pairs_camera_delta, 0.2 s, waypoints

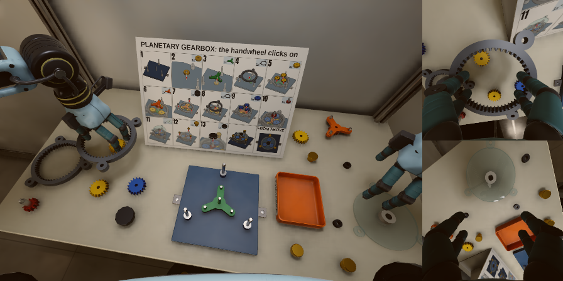R 367 81 434, 0 56 83, -61 66 -45, 92, tips 19 -54 131, 19 55 131, -19 55 131, -19 -54 131. L -269 -11 527, -1 55 84, 93 32 -20, 77, tips 18 47 131, 19 -46 131, -19 -46 132, -19 47 131. Base. Head -1 56. Camera 540, 0 -56 -83

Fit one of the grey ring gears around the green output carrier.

R: position x=+0 y=+0 z=+0 rotation rx=+0.1 ry=+0.0 rz=+0.0 grip=+1 thumb thumb_x=+0 thumb_y=+0 thumb_z=+0 index index_x=+0 index_y=+0 index_z=+0 middle middle_x=+0 middle_y=+0 middle_z=+0 ring ring_x=+0 ring_y=+0 ring_z=+0 | L: position x=+62 y=+38 z=-41 rotation rx=-1.1 ry=+12.1 rz=+17.8 grip=+34 thumb thumb_x=+0 thumb_y=+16 thumb_z=-4 index index_x=+0 index_y=-20 index_z=-5 middle middle_x=+0 middle_y=-19 middle_z=-4 ring ring_x=+0 ring_y=+16 ring_z=-4 | base forward=+0 left=+0 turn_left=+0.0
